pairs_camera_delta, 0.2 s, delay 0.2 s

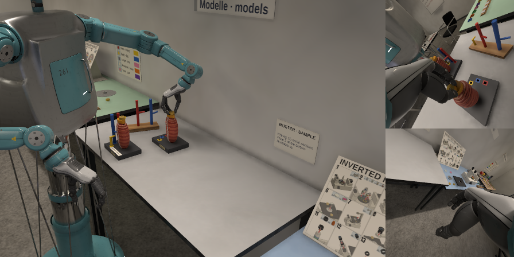R -303 206 944, 1 91 41, 97 9 -23, 65, tips 15 7 125, 21 87 126, 4 87 125. L -101 -85 1567, -1 91 41, 100 -3 9, 13, tips 13 -31 124, 23 -54 123, 5 -64 127. Base. Camera 750, 0 -91 -41

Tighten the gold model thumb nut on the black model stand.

R: position x=+0 y=+1 z=-1 rotation rx=+0.1 ry=+0.0 rz=+0.0 grip=-1 thumb thumb_x=+0 thumb_y=+1 thumb_z=+0 index index_x=+0 index_y=-1 index_z=+0 middle middle_x=+0 middle_y=+0 middle_z=+0 | L: position x=-1 y=+1 z=-5 rotation rx=-0.3 ry=+0.5 rz=+0.1 grip=+5 thumb thumb_x=-1 thumb_y=+3 thumb_z=+0 index index_x=+0 index_y=-3 index_z=+0 middle middle_x=+1 middle_y=-2 middle_z=+0
